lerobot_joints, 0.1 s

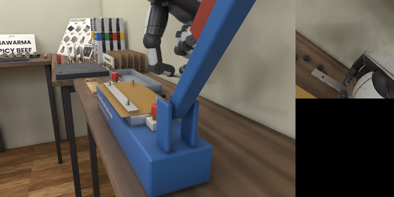R joints 19 2 93 -1 59 -41, 634 -133 110, 1 0 -100, 100 -1 1, 3, tips 25 48 155, 26 81 157, 9 64 90, -15 60 80, -31 60 72. Torso joints 204. Base. Camera 411 -507 205, 37 88 -31, 92 -39 0
{"j1.pos": 19.3, "j2.pos": 2.1, "j3.pos": 92.8, "j4.pos": -0.8, "j5.pos": 58.8, "j6.pos": -40.5, "grip.pos": 2, "thumb_x.pos": 24.6, "thumb_y.pos": 47.8, "thumb_z.pos": 154.7, "index_x.pos": 25.7, "index_y.pos": 81.0, "index_z.pos": 156.7, "middle_x.pos": 9.5, "middle_y.pos": 63.7, "middle_z.pos": 89.9, "ring_x.pos": -14.5, "ring_y.pos": 60.2, "ring_z.pos": 80.0, "little_x.pos": -31.3, "little_y.pos": 59.7, "little_z.pos": 72.1, "t1.pos": 204.0, "forward.pos": 0.0, "left.pos": 0.0, "turn_left.pos": 0.0}

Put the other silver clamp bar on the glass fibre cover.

{"j1.pos": 18.3, "j2.pos": -1.0, "j3.pos": 96.1, "j4.pos": -1.4, "j5.pos": 58.6, "j6.pos": -39.3, "grip.pos": 0, "thumb_x.pos": 25.4, "thumb_y.pos": 53.8, "thumb_z.pos": 152.2, "index_x.pos": 26.7, "index_y.pos": 76.0, "index_z.pos": 154.2, "middle_x.pos": 9.5, "middle_y.pos": 63.8, "middle_z.pos": 89.9, "ring_x.pos": -14.8, "ring_y.pos": 60.5, "ring_z.pos": 79.9, "little_x.pos": -30.7, "little_y.pos": 59.7, "little_z.pos": 71.9, "t1.pos": 204.1, "forward.pos": 0.0, "left.pos": -0.1, "turn_left.pos": 0.0}
